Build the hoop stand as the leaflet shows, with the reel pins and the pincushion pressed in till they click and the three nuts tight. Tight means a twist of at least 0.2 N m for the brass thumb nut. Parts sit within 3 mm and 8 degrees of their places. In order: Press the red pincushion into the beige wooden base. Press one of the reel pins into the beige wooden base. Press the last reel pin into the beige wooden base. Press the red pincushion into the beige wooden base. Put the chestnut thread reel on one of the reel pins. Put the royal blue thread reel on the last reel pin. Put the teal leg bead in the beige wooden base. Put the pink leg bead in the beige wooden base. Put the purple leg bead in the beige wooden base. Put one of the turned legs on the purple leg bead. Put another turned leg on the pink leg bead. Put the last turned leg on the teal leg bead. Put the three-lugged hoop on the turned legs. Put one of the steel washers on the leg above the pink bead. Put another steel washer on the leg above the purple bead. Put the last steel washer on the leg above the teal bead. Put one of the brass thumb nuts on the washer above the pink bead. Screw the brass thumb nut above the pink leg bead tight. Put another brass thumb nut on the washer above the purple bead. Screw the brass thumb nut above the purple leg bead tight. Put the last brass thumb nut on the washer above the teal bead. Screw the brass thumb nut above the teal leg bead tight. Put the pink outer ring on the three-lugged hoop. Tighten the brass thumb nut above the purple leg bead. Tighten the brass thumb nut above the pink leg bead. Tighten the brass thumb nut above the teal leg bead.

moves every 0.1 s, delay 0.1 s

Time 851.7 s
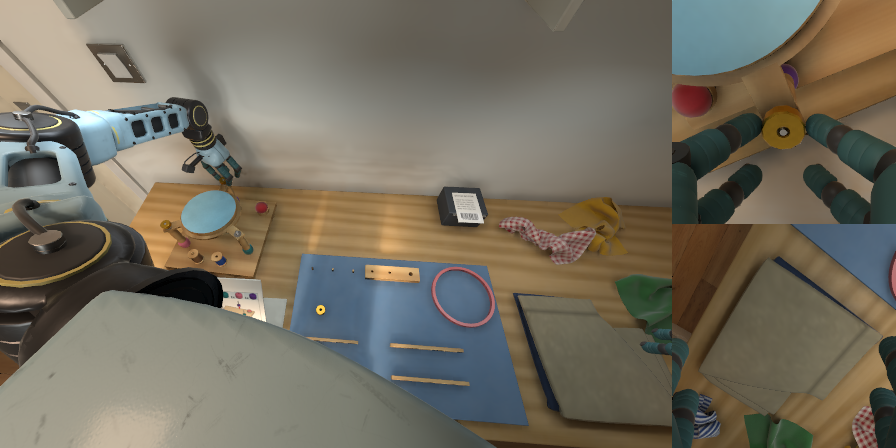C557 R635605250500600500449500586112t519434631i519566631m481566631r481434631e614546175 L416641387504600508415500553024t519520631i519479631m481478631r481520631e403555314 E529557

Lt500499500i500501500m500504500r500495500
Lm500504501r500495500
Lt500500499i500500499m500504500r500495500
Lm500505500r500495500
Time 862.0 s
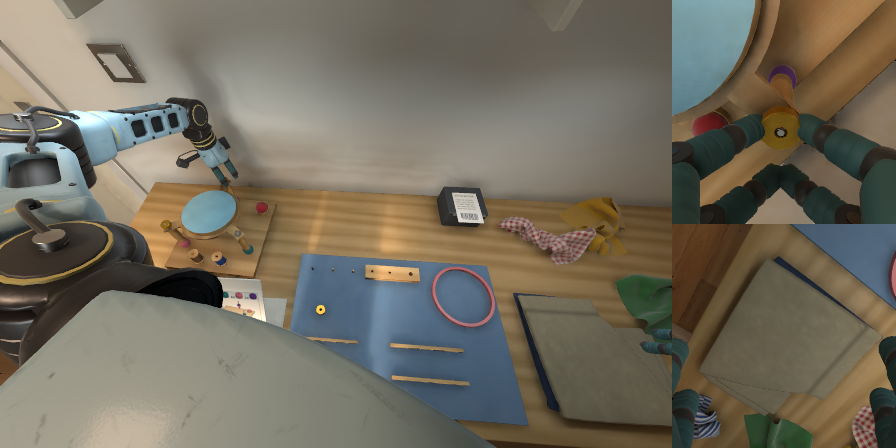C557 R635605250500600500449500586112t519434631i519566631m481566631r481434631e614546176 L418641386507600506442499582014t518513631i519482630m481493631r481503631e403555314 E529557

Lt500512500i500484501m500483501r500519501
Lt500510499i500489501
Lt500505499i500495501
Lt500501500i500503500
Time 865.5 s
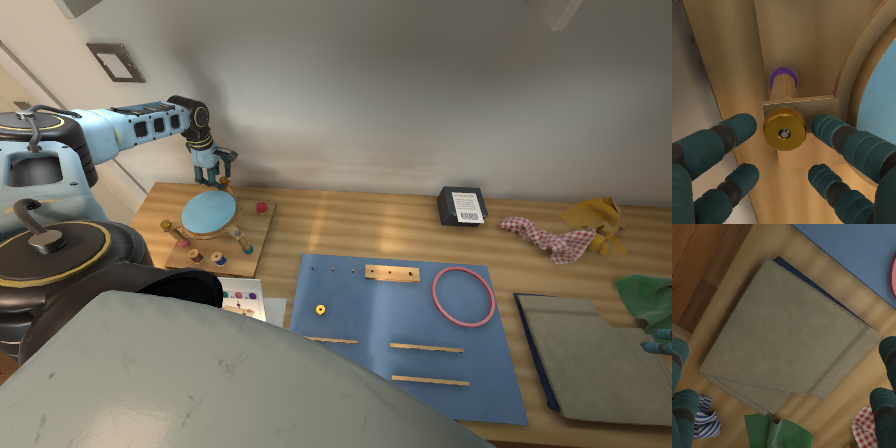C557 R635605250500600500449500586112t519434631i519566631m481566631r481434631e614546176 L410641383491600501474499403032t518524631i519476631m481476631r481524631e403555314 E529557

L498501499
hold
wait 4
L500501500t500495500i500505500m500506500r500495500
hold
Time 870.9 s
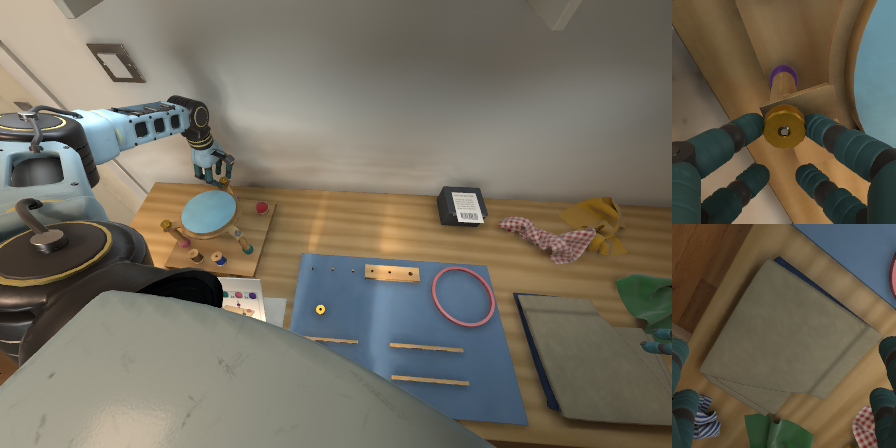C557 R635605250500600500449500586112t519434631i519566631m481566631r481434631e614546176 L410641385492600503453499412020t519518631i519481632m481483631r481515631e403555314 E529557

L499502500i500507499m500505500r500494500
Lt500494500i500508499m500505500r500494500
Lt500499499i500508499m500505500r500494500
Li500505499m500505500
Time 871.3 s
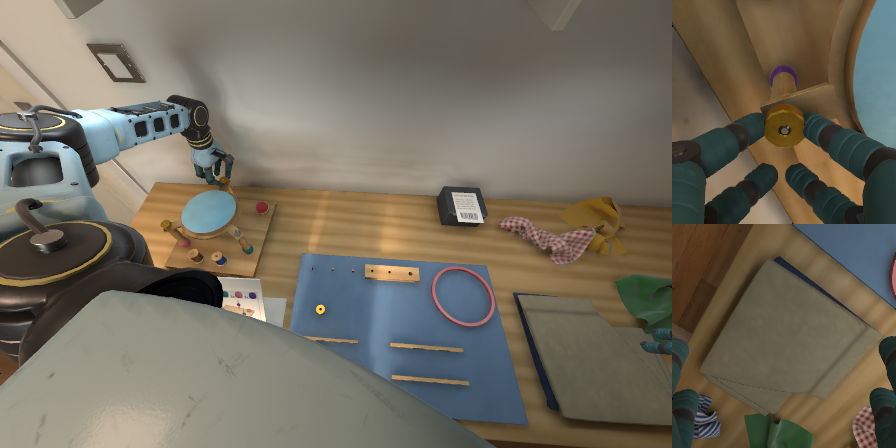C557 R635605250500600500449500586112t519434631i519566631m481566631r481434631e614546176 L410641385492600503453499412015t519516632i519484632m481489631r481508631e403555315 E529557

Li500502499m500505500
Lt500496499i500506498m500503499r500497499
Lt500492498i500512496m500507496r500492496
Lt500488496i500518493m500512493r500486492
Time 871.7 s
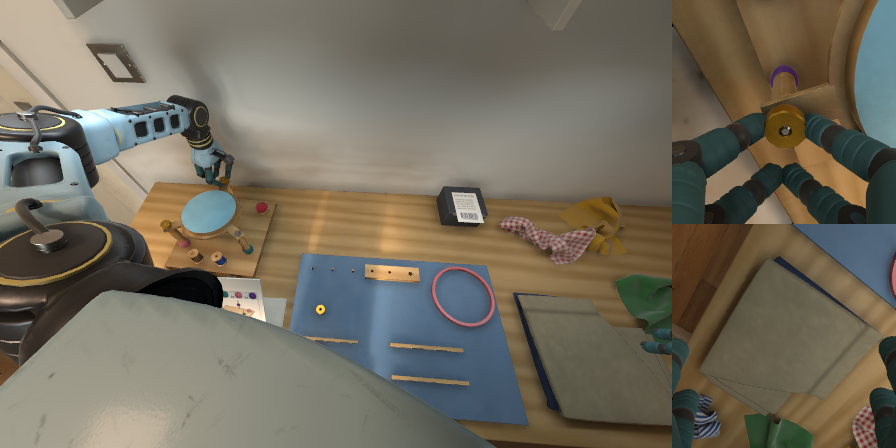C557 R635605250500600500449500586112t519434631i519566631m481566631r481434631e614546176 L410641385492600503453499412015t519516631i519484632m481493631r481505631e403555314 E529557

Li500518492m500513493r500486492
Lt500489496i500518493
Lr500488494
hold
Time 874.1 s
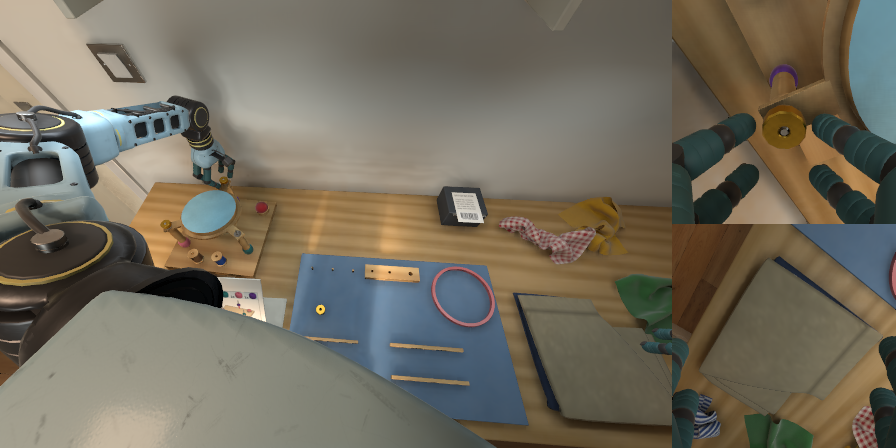C557 R635605250500600500449500586112t519434631i519566631m481566631r481434631e614546176 L410641385492600504444499417033t519524631i519475631m481476631r481525631e403555314 E529557

hold
hold
Lt500496500i500505500m500505500r500495500
hold
Lt500496500i500505500m500505500
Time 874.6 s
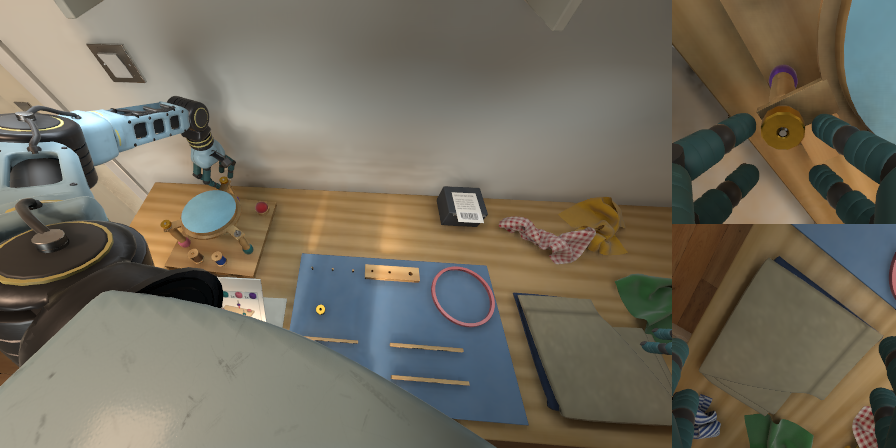C557 R635605250500600500449500586112t519434631i519566631m481566631r481434631e614546176 L410641385492600505441499419031t519524631i519476631m481476631r481524631e403555314 E529557

Lt500496500i500505500m500505500r500495500
Lt500496500i500505500m500505500
Lt500496500i500505500m500505500r500496500
Lt500496501i500506500m500505500r500496501
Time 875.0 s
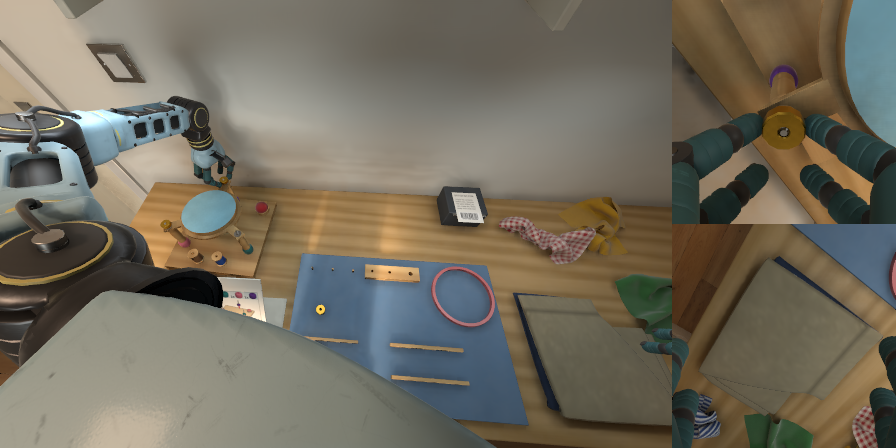C557 R635605250500600500449500586112t519434631i519566631m481566631r481434631e614546176 L410641385492600505441499419022t519519631i519481631m481483631r481518631e403555314 E529557

Lt500496500i500506499m500505500r500496500
Lt500495500i500507499m500505500r500495500
Lt500494500i500508499m500505500r500494500
Lm500505500r500495500
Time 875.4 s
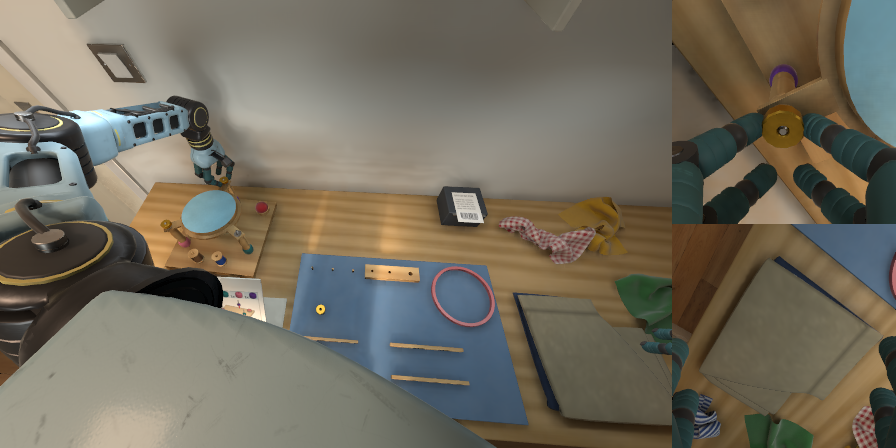C557 R635605250500600500449500586112t519434631i519566631m481566631r481434631e614546176 L410641385492600505441500419018t519517631i519482632m481489631r481513631e403555314 E529557

Lt500496500i500502499m500505500r500495500
Lt500499500m500505500r500495500
Lt500496499i500508498m500503499r500497499
Lt499492497i500514495m500507496r500493496
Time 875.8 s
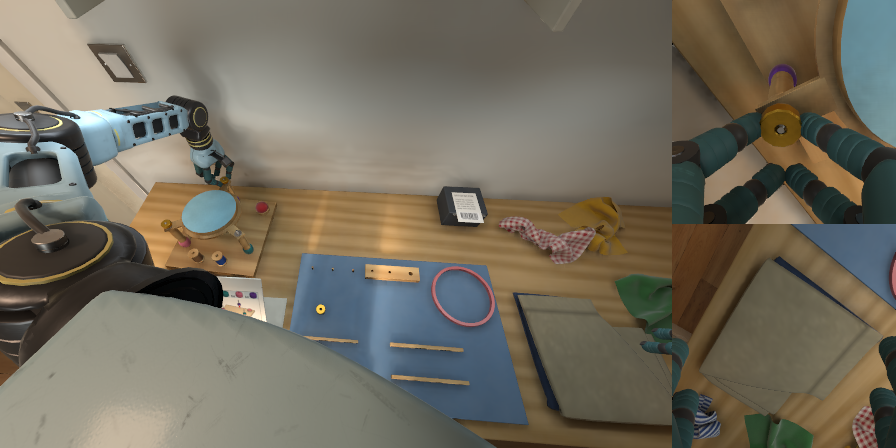C557 R635605250500600500449500586112t519434631i519566631m481566631r481434631e614546176 L410641385493600505441500419017t519515632i519482632m481494631r481508631e403555314 E529557

Lt499488495i500520493m500512493r500488493
Lt500488495i500519492m500513493r500487493
hold
hold
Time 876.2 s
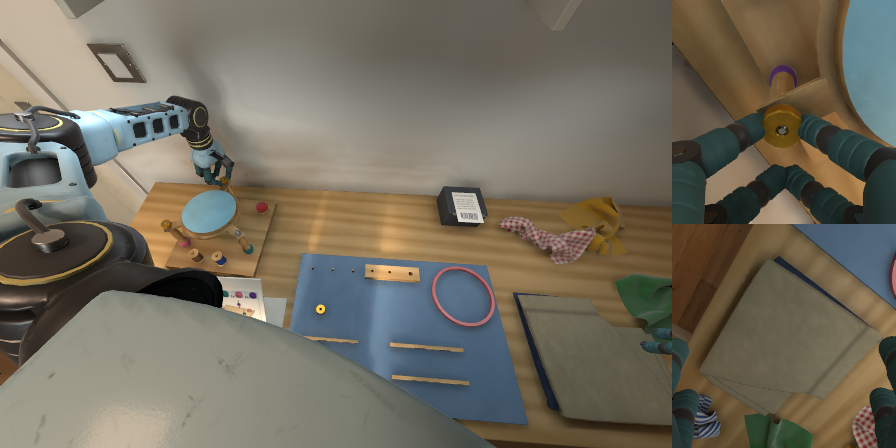C557 R635605250500600500449500586112t519434631i519566631m481566631r481434631e614546176 L410641385493600505441500419013t518514630i519484632m481496630r481506630e403555314 E529557

hold
L499503500t500491497i500515494m500508495r500492496
Lt500500499i500505497m500496499r500504499
Lt500508500i500494499m500484501r500516501
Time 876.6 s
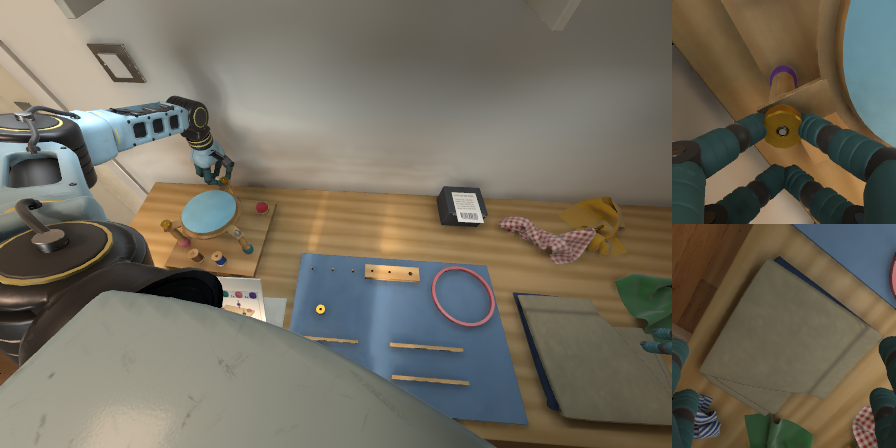C557 R635605250500600500449500586112t519434631i519566631m481566631r481434631e614546176 L410641385493600505441500419013t519514630i519484631m481496630r481505629e403555314 E529557

Lt499510501i500491500m500480502r500519502
Lt499508501r500515502
hold
Lt500502501
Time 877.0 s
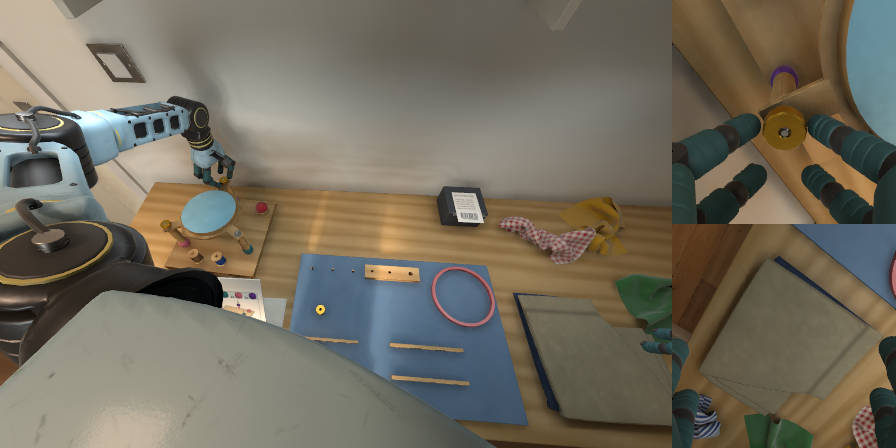C557 R635605250500600500449500586112t519434631i519566631m481566631r481434631e614546176 L410642385492600505441499419029t518523630i519477631m481479631r481521631e403555314 E529557

hold
hold
Lt500495500i500505500m500506500r500495500
hold
Lt500495500i500505500r500495500
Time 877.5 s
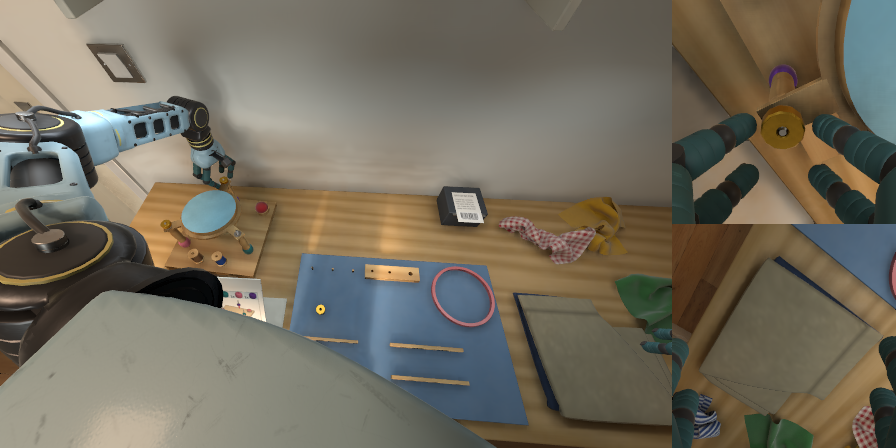C557 R635605250500600500449500586112t519434631i519566631m481566631r481434631e614546176 L410641385492600505441499419031t518524631i519476631m481476631r481524631e403555314 E529557

Lt500495500i500505500m500504500r500495500
Lt500497499i500505498m500506498r500495498
Lt500490497i500517494m500517494r500484494
Lt500484494i500526489m500525489r500476489
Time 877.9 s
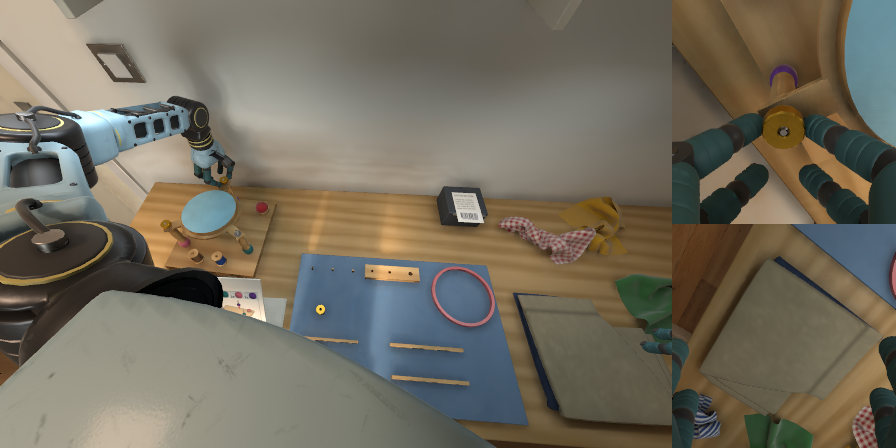C557 R635605250500600500449500586112t519434631i519566631m481566631r481434631e614546176 L410641385492600505441499419021t518518631i519481631m481483631r481517631e403555314 E529557

Lt500484494i500525489m500522489r500478490
Lt500487495i500521491m500512494r500488495
Lt500494499i500512496m500502500r500499500
Lt500500501i500502500m500492503r500507503
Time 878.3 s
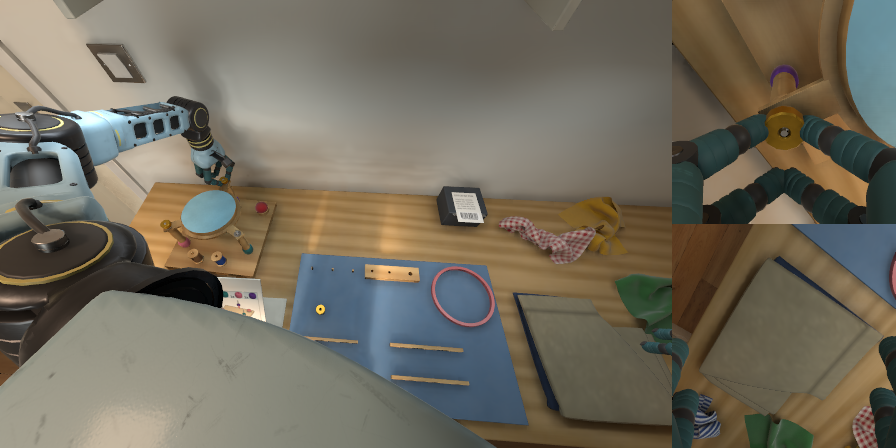C557 R635605250500600500449500586112t519434631i519566631m481566631r481434631e614546176 L410642385492600505441500419013t518515629i519486630m481496627r481505627e403555314 E529557

Lt500501501i500501500r500508503
Lt500501501i500500501m500492503r500508503
hold
Lt500497499i500505499m500500501r500501500
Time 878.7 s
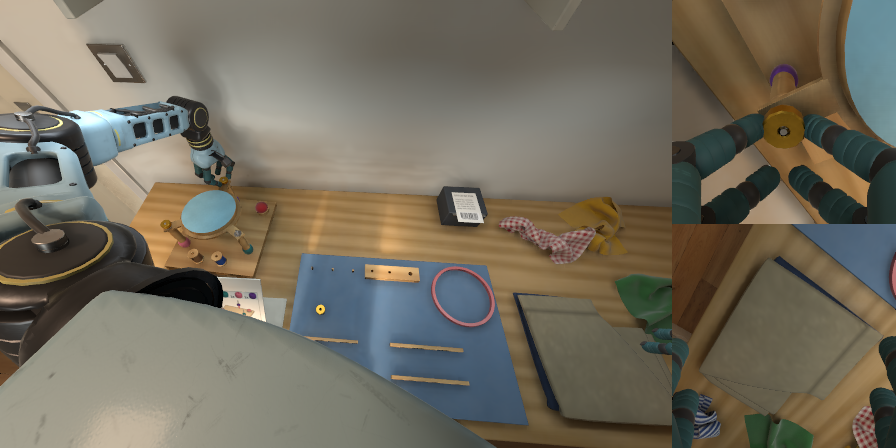C557 R635605250500600500449500586112t519434631i519566631m481566631r481434631e614546176 L410641385492600505441500419018t518517631i519483631m481489629r481512630e403555314 E529557

Li500506499m500499500
L500502500500503500500t500497500i500505499
L500502501500510500500t500497500i500506499m500502500r500498500
L500502501500514500500t500496499i500507498m500502499r500497499
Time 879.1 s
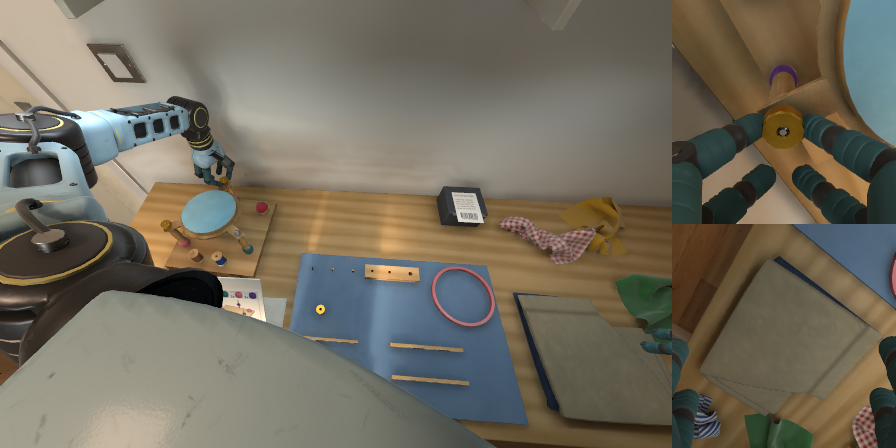C557 R635605250500600500449500586112t519434631i519566631m481566631r481434631e614546176 L410641385493600505439500420018t519517631i519483631m481487630r481513630e403555314 E529557

L500503501500511500500t500497499i500505498m500501499r500499499
Lt500498500i500504499m500499500r500501500
Lt500500501i500502499m500496501r500504501
Lt500498500i500506498m500499500r500500501
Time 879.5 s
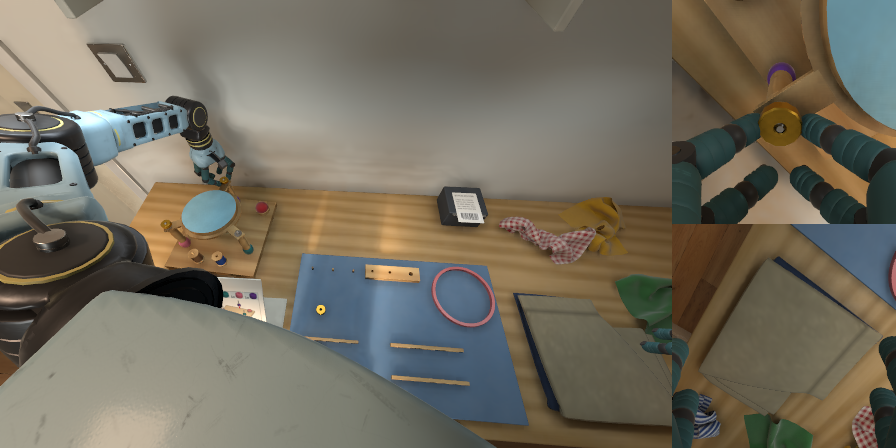C557 R635605250500600500449500586112t519434631i519566631m481566631r481434631e614546176 L410641386494600505431500428018t519516631i519482631m481488630r481512629e403555314 E529557

Lt500498500i500505499m500499501r500501501
L501502499501503501500i500504499m500499500
L502502500501509501500t499500500i500502500m500497501r500503501
L502503500501513500500
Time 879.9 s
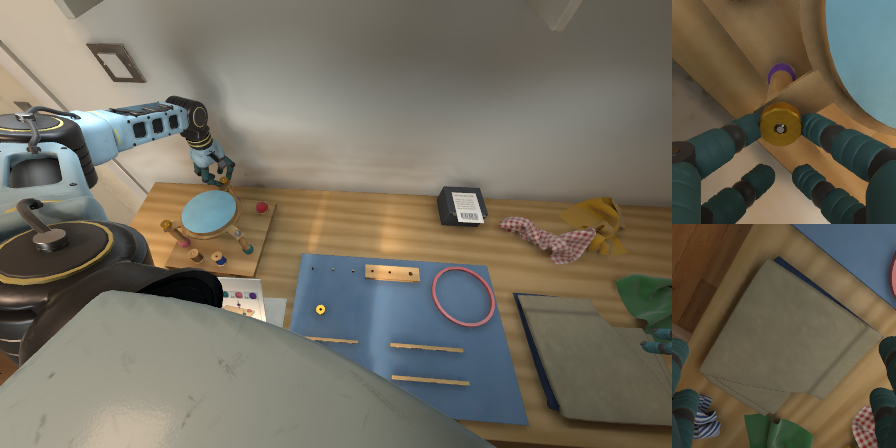C557 R635605250500600500449500586112t519434631i519566631m481566631r481434631e614546176 L410641386493600506429499430019t519516631i519481631m481486630r481513631e403555314 E529557

L502503500r500502500
Lt500497499i500506498m500502499r500499499
L502501499500501501500t500495499i500509498m500507498r500494498
Lt500495499i500510498m500508498r500493498
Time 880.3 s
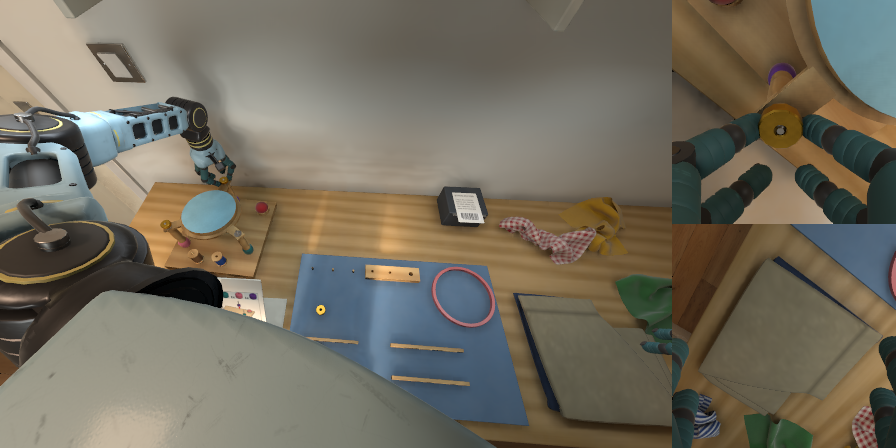C557 R635605250500600500449500586112t519434631i519566631m481566631r481434631e614546175 L410642386495600507422500437019t518517631i519482631m481485631r481515630e403555313 E529557

Lt500495499i500511497m500507498r500493498
Li500509497m500504499r500497499
Lt500500499i500503498m500496500r500504500
Lt500507500i500495499m500487502r500513502
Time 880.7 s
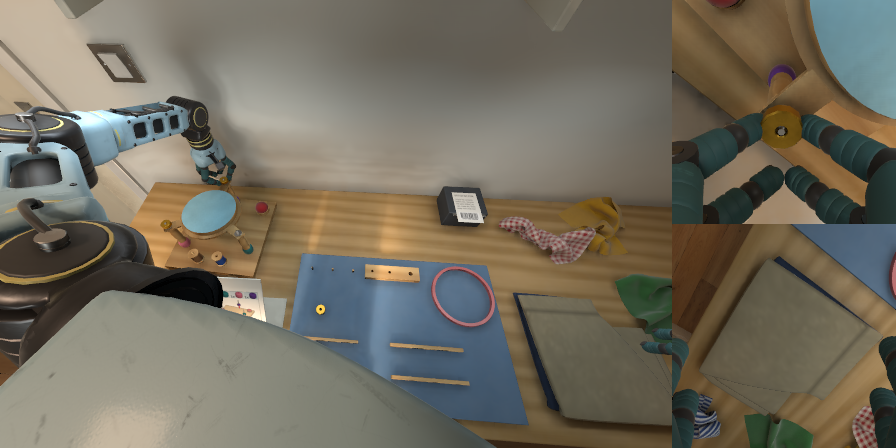C557 R635605250500600500449500586112t519434631i519566631m481566631r481434631e614546176 L411641386494600506422499437016t518515630i519483631m481492629r481508629e403555314 E529557

Lt500509501i500492500m500483502r500516502
Lt500507501
hold
hold
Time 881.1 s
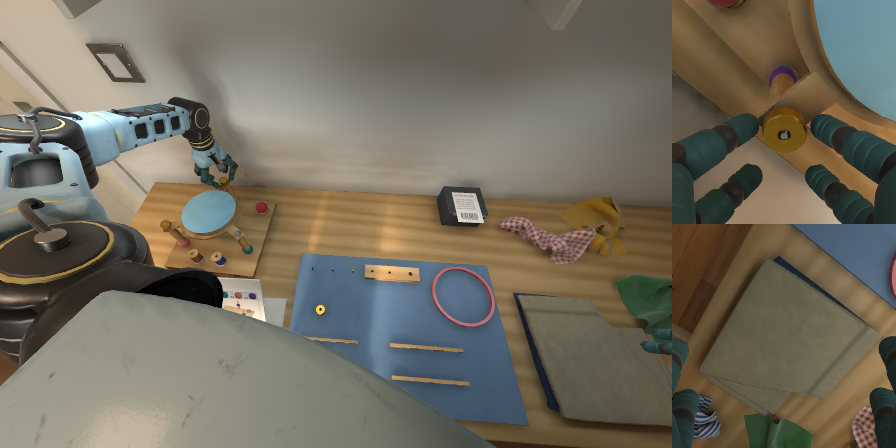C557 R635605250500600500449500586112t519434631i519566631m481566631r481434631e614546175 L411642386494600506422499437031t518524631i519476631m481477631r481523631e403555314 E529557

L499499499
hold
hold
L501499500500508500500
L502498501500516500500e501497501
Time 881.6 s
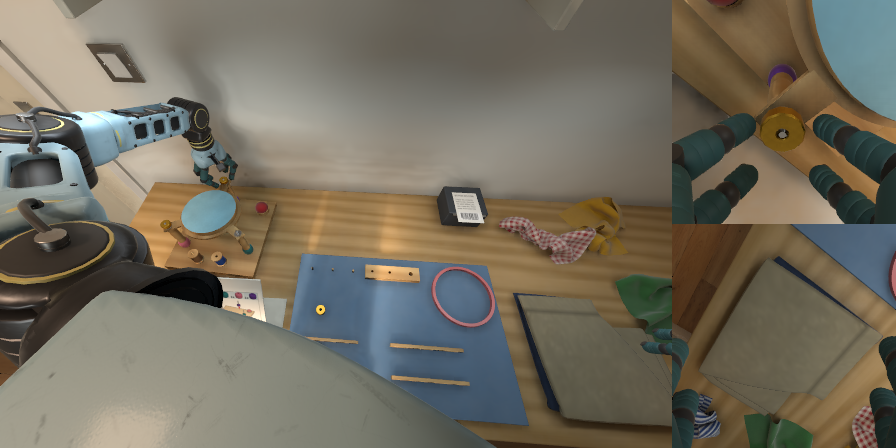C557 R635605250500600500449500586112t519434631i519566631m481566631r481434631e614546175 L411642386494600507422499438034t518525631i519475631m481475631r481525631e403555314 E529557

L503498501500526500500e501497502
L505498502500532500500
L506498502500536500500
L506498502500536500500
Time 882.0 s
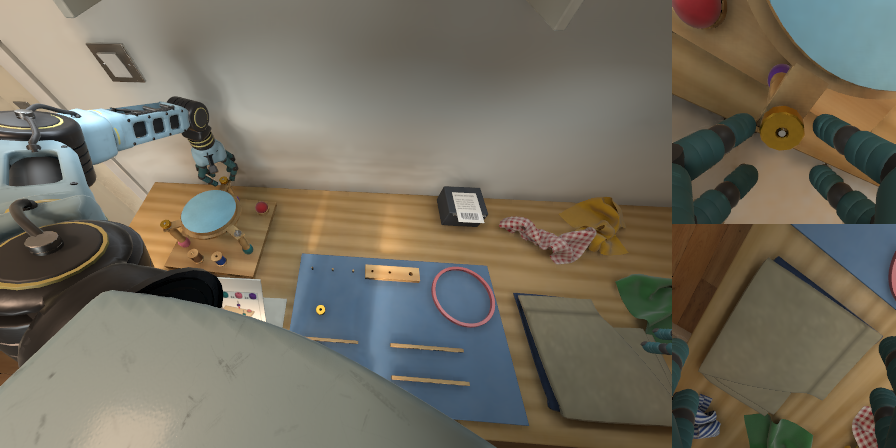C557 R635605250500600500449500586112t519434631i519566631m481566631r481434631e614546175 L412642387496600508406499466034t518525631i519475631m481475631r481525631e403554314 E529557

L505499501500532500500
L503500500500525499500
L502500500500515499500
hold
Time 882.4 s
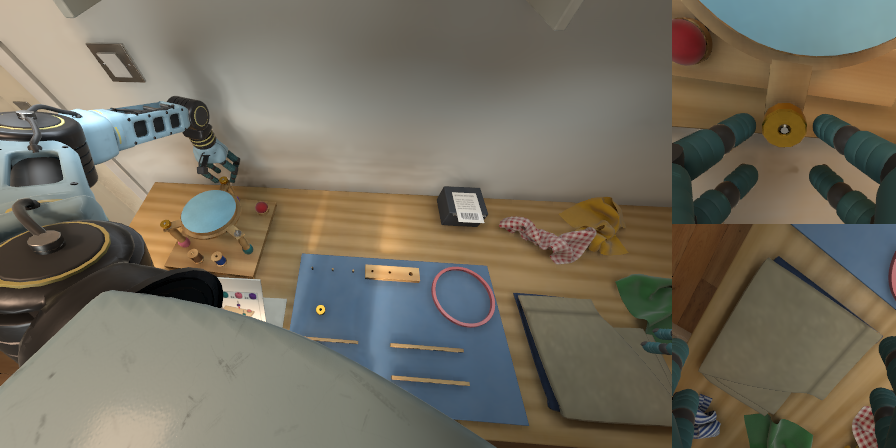C557 R635605250500600500449500586112t519434631i519566631m481566631r481434631e614546175 L414641388500600509400500503034t518525631i519475631m481475631r481525631e403555314 E529557

hold
hold
L500499498
L500499497t500495500i500505500m500504500r500496500
hold
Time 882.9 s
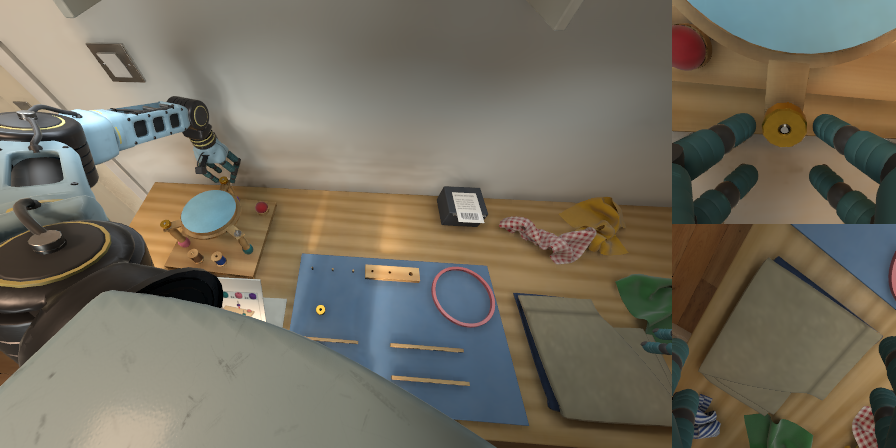C557 R635605250500600500449500586112t519434631i519566631m481566631r481434631e614546175 L414641388500600509400500506033t518525631i519475631m481475631r481525631e403555314 E529557

L499500498t500495500i500505500m500504500r500496500
Lt500495500i500505500m500504500r500496500
Lt500495500i500505500m500504500r500496500
Lt501500500i500500499m500504500r500496500
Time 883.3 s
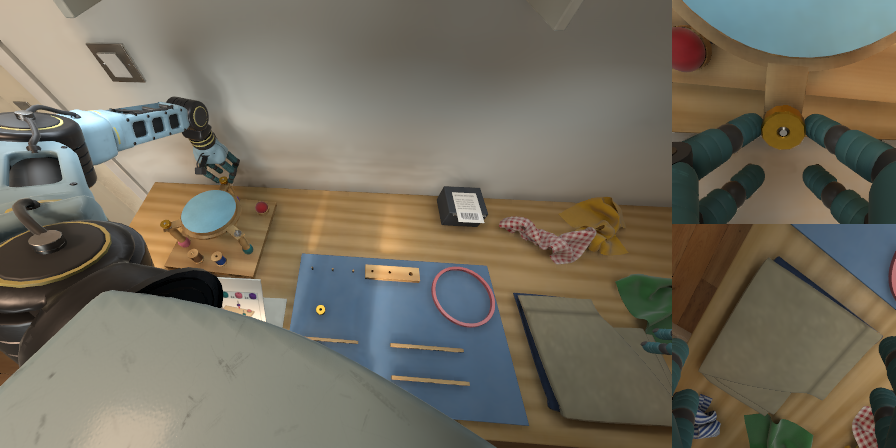C557 R635605250500600500449500586112t519434631i519566631m481566631r481434631e614546175 L414642388500600509400500506022t518519631i519480631m481480631r481520631e403555314 E529557

Lt500501500i500499500m500504501r500496501
Lm500504500r500496500
Lm500505500r500496500
Li500501500m500505500r500495500
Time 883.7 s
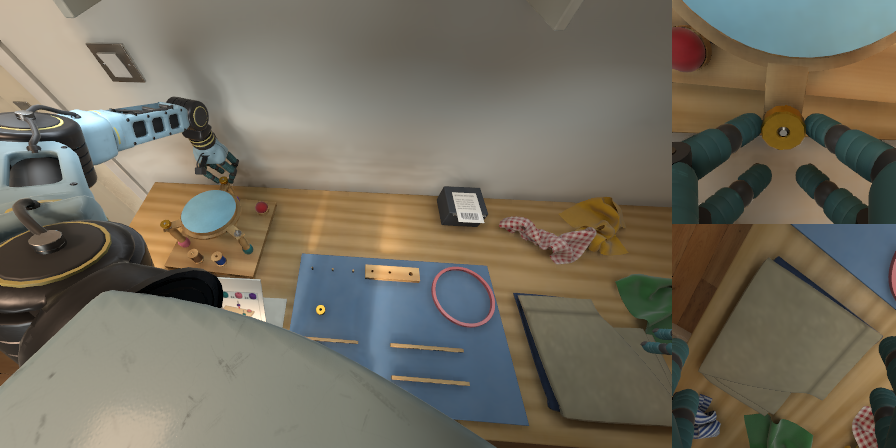C557 R635605250500600500449500586112t519434631i519566631m481566631r481434631e614546175 L414642388500600509400500506024t519520632i519479631m481485631r481515631e403555314 E529557

Lm500505500r500495500
L500499499m500505500r500495500
Lm500505500r500495500
Lm500505500r500495500
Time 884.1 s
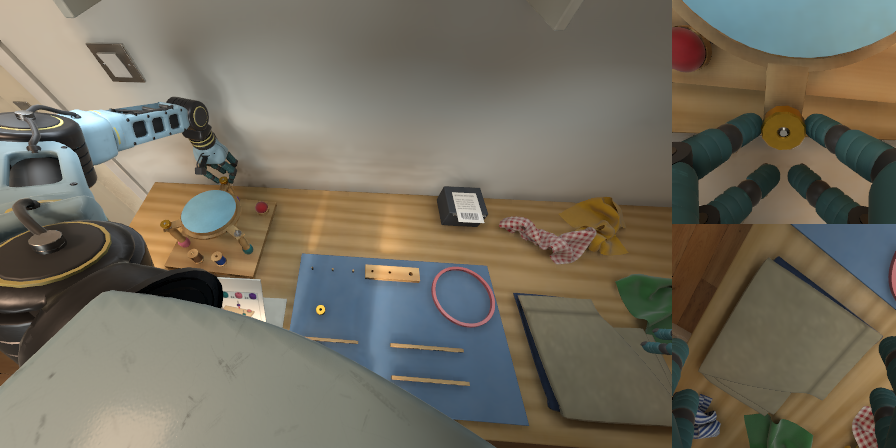C557 R635605250500600500449500586112t519434631i519566631m481566631r481434631e614546175 L414642388500600509400500506024t518520632i519480631m481491631r481510631e403555314 E529557

Lm500505500r500495500
Lt500495498i500506498m500504498r500496498
Lt500492497i500512496m500509495r500491495
Lt500489496i500516494m500513492r500487492
Lr500488493
Lm500512494r500488494
L500499499501501500500t500488496i500518493m500515492r500485492
L501499498501505500500t500481492i500528486m500525484r500475484
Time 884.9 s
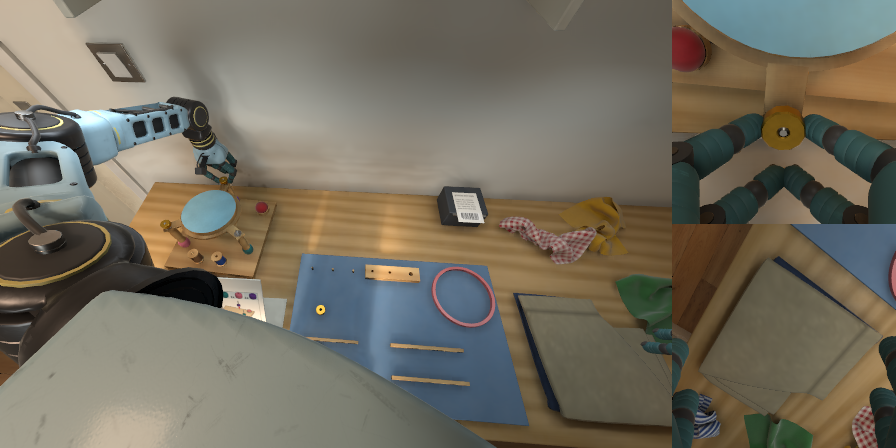C557 R635605250500600500449500586112t519434631i519566631m481566631r481434631e614546175 L414642388500600509400500506020t518518630i519482631m481495630r481506630e403555314 E529557

L501499498500509500500t500478490i500533482m500529480r500471480
L501499498500508500500i500534482
hold
hold
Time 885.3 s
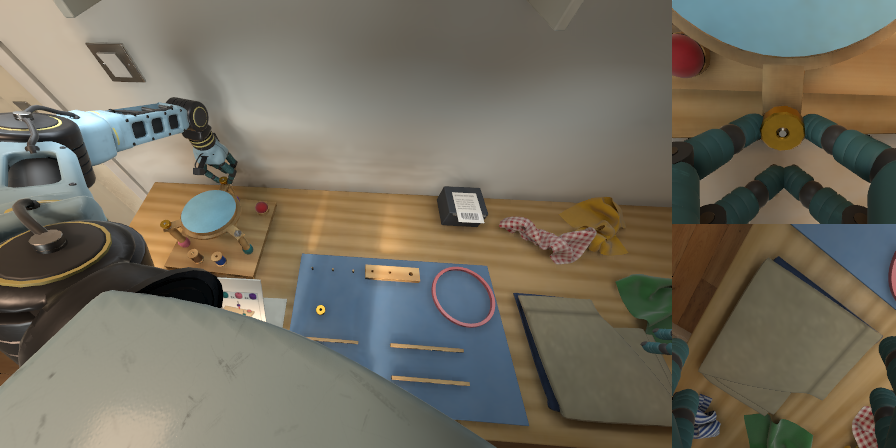C557 R635605250500600500449500586112t519434631i519566631m481566631r481434631e614546175 L414642388501600509401500513019t519517630i519482631m481495630r481505630e403555313 E529557

hold
L501499498500505500500
L501499498500508500500
L501499498500507500500
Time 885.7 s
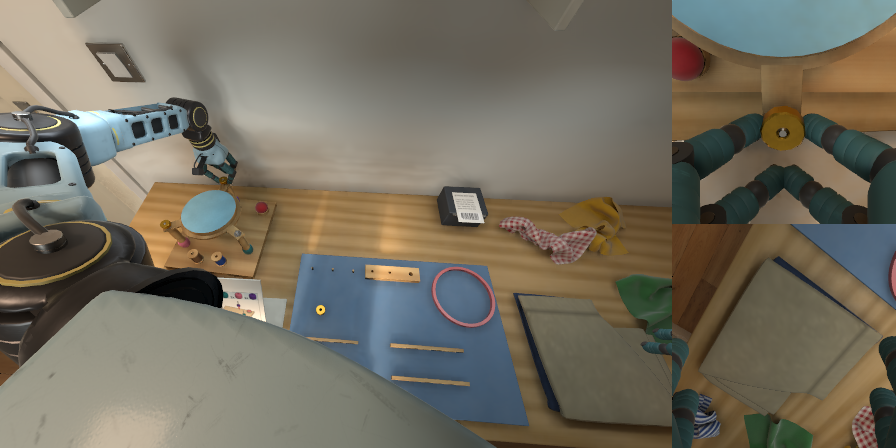C557 R635605250500600500449500586112t519434631i519566631m481566631r481434631e614546175 L415642387501600509401500517019t519517630i519482631m481495630r481505630e402555313 E529557

hold
hold
hold
L500499498500504501500
L501499498500506501500
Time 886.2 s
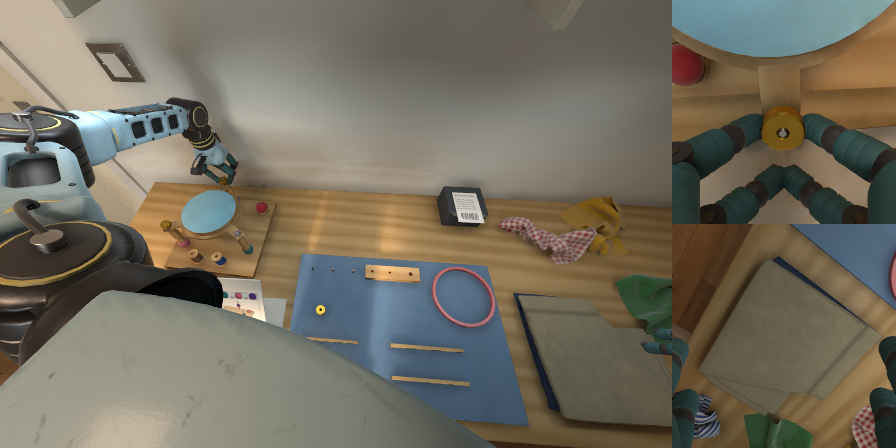C557 R635605250500600500449500586112t519434631i519566631m481566631r481434631e614546175 L415642387502600509402500521019t519517630i519482631m481495630r481505630e402555313 E529557

L501499498500506500500
hold
hold
hold
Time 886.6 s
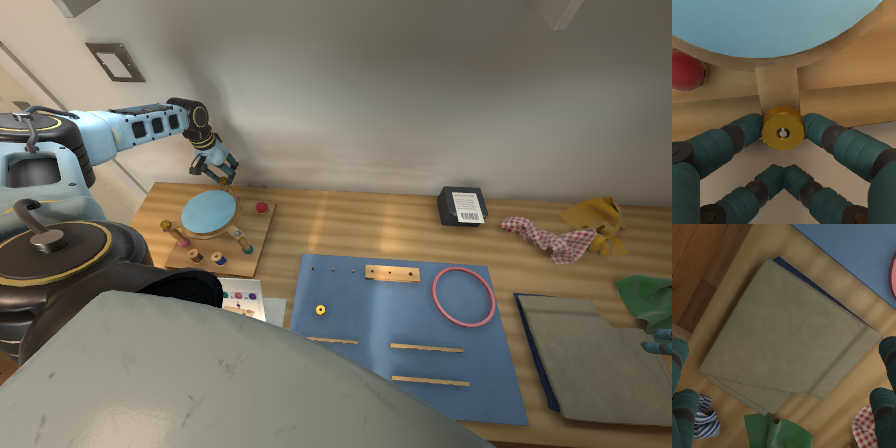C557 R635605250500600500449500586112t519434631i519566631m481566631r481434631e614546175 L415642387502600509403500526019t519517630i519482631m481495630r481505630e403555313 E529557

L500499498500504500500
L500499498500506500500
hold
L499499498500503501500
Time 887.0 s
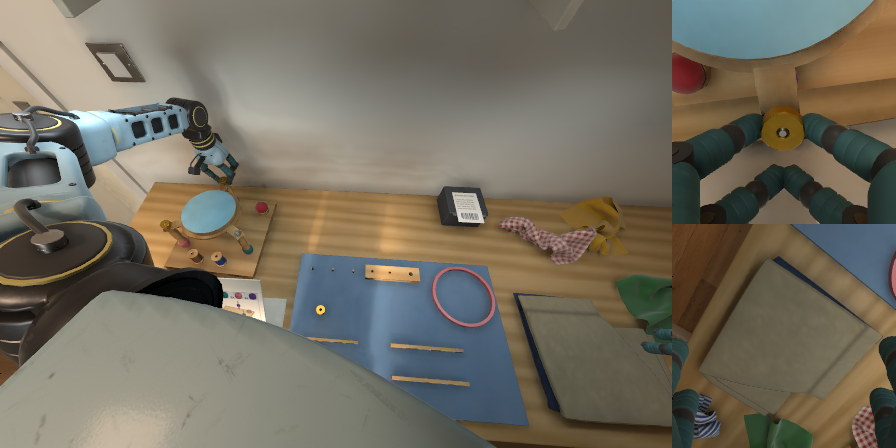C557 R635605250500600500449500586112t519434631i519566631m481566631r481434631e614546175 L415642387503600509405500530019t519517630i519482631m481495630r481505630e402555313 E529557

hold
Li501534481
L499499498500501500500
Li501534481
Li501534481
L500499498500504500500i501534481
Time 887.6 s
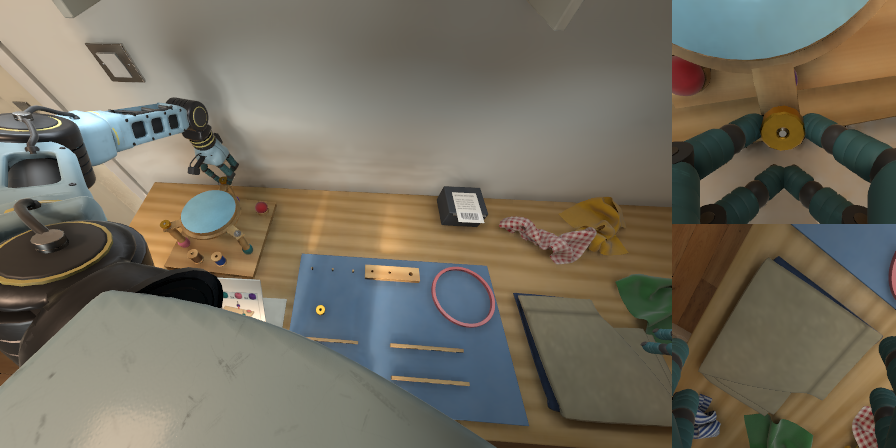C557 R635605250500600500449500586112t519434631i519566631m481566631r481434631e614546175 L415642387503600509405500531019t519517630i519482631m481495630r481505630e402555313 E529557

L500499498500506500500i501534481
L500499498500506500500i502534481
Li502534481
Li502534481
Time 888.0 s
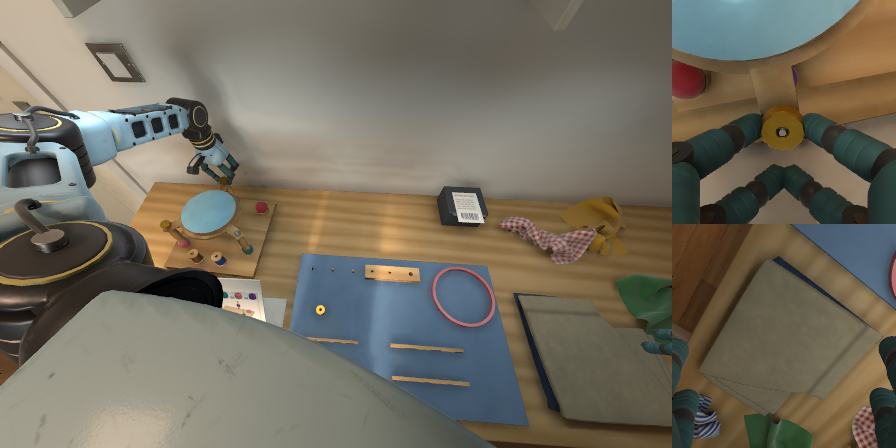C557 R635605250500600500449500586112t519434631i519566631m481566631r481434631e614546175 L415642387503600509406500535019t519517630i519482631m481495630r481505630e403555313 E529557

Li502534481
Li502534481
Lt500484493i501526487m500523486r500477486
Lt500494498i501509497m500508496r500492496
Lt500501500i500499500m500499500r500501500
Lt500503500i500497500m500497500r500503500
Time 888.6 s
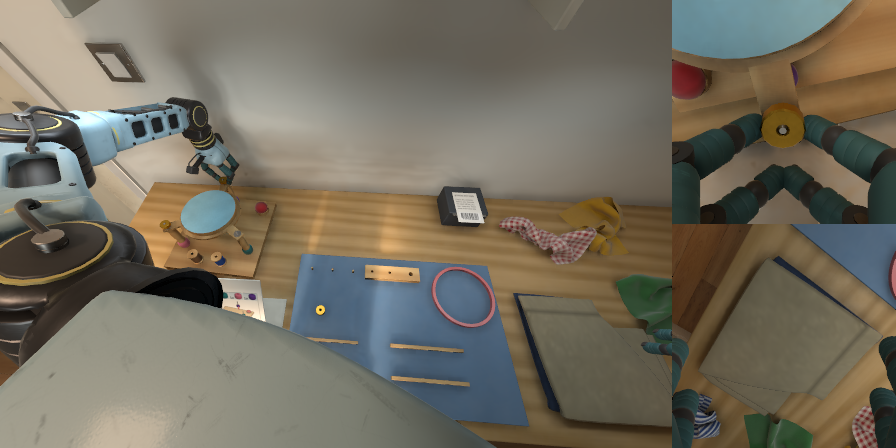C557 R635605249500600500449500586112t519434631i519566631m481566631r481434631e614546175 L416642388503600509407500537019t518517630i519482631m481495630r481506630e402555313 E529557

Lt500505500i500496500m500495500r500505500
Lt500510500i500492499m500484500r500515500
L500500499t500507501i500492500r500515501
Lt500501501i500497500m500488501r500512501
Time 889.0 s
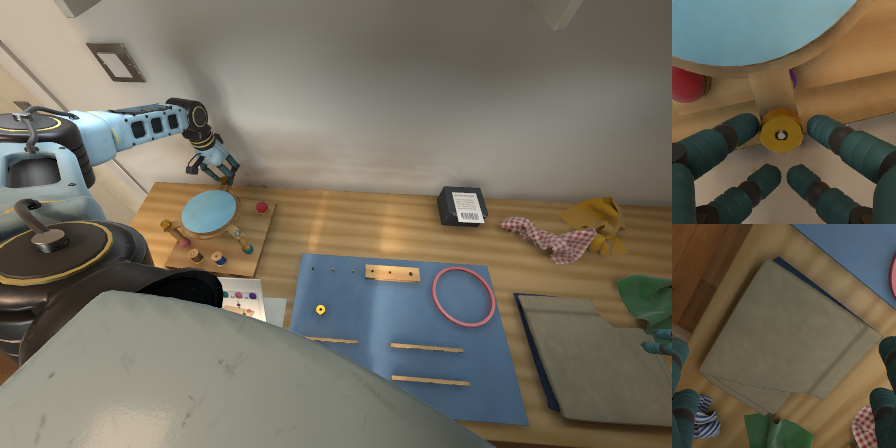C557 R635605250500600500449500586112t519434631i519566631m481566631r481434631e614546175 L415642387503600509407500537031t518523630i519476631m481488630r481512630e403555313 E529557

Li500502500
hold
Lm500498500
Lr500501500
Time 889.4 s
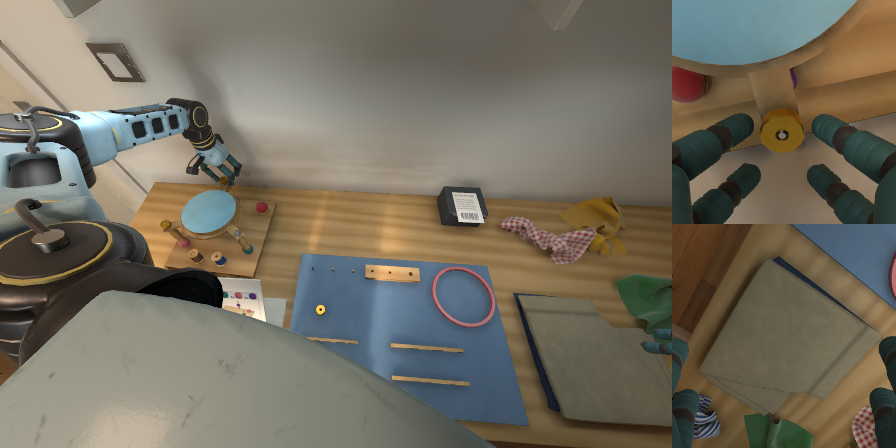C557 R635605250500600500449500586112t519434631i519566631m481566631r481434631e614546175 L415642387503600509407500537034t518524631i519474631m481476631r481524631e403555313 E529557

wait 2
L500499499500496500500t500501500r500501500
L500499500500492500500
L499499500500488500500
L499499500500485500500
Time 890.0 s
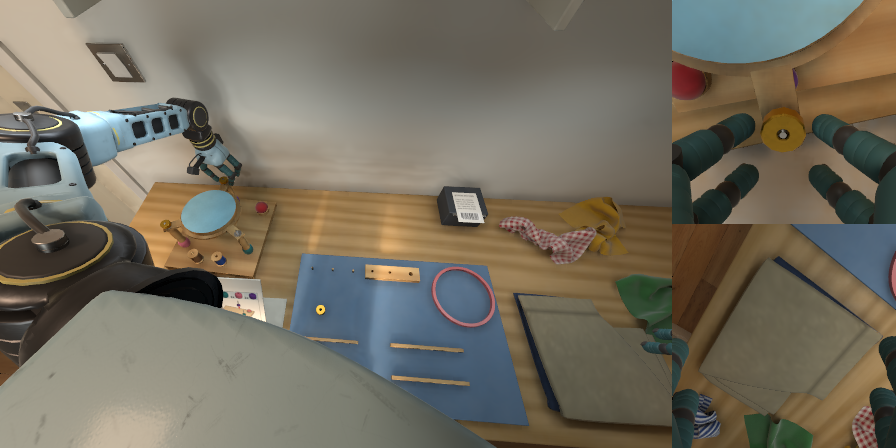C557 R635605250500600500449500586112t519434631i519566631m481566631r481434631e614546175 L415642387503600509406500533034t518525631i519475631m481475631r481525631e403555313 E529557

L498499500500486500500
L498499499500488500500
L499499499
hold
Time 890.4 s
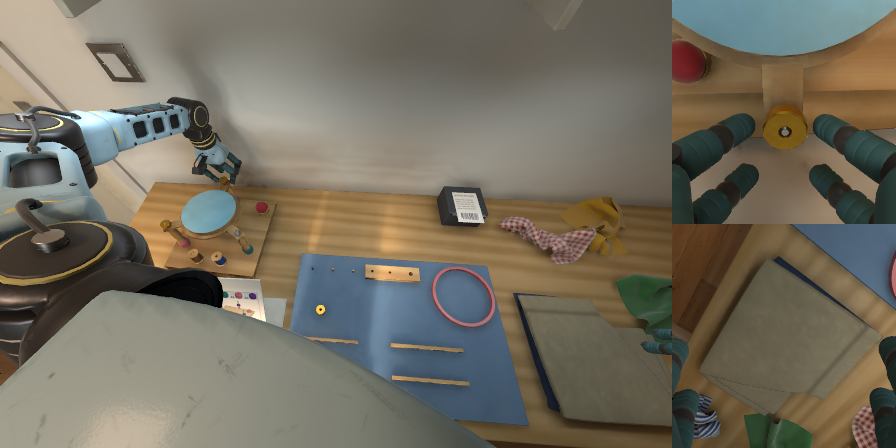C557 R635605250500600500449500586112t519434631i519566631m481566631r481434631e614546175 L415642388501600509401500516034t518525631i519475631m481475631r481525631e403555314 E529557

hold
hold
Lt500494500i500504500m500505500r500495500
hold
Lt500494500i500504500m500505500r500495500
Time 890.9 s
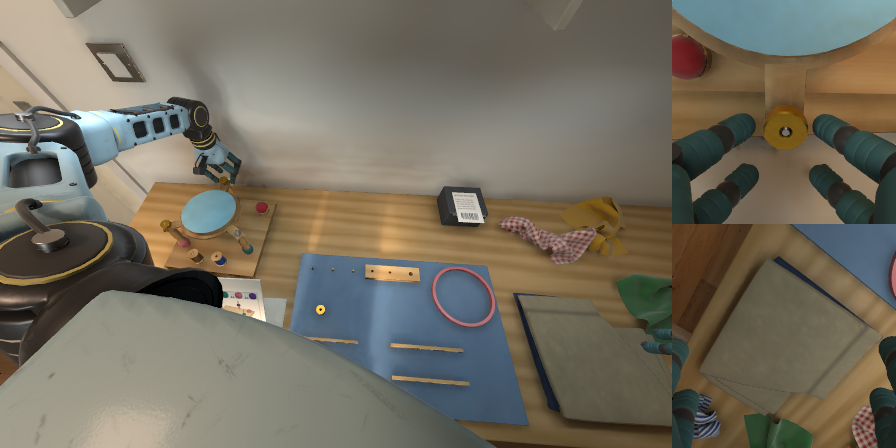C557 R635605250500600500449500586112t519434631i519566631m481566631r481434631e614546175 L415642388501600509401500514032t518524631i519476631m481476631r481524631e403555314 E529557

Lt500494500i500504500m500505500r500495500
Lt500499499i500504500m500505500r500495500
Li500504500m500505500r500495500
Li500499500m500505500r500495500
